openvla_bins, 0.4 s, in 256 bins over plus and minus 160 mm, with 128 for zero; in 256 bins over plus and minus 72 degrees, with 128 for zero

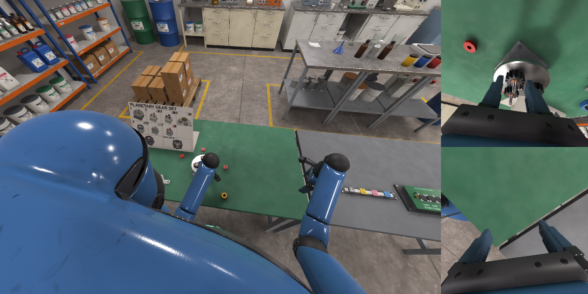R 424 175 735, -2 52 86, 55 -71 44, 94. L -78 105 852, -16 20 97, -93 29 -22, 44. Base. Camera 847, 0 -59 -81

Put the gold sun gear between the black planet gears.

128 128 128 128 128 128 255 141 137 101 121 140 147 163 128 128 128
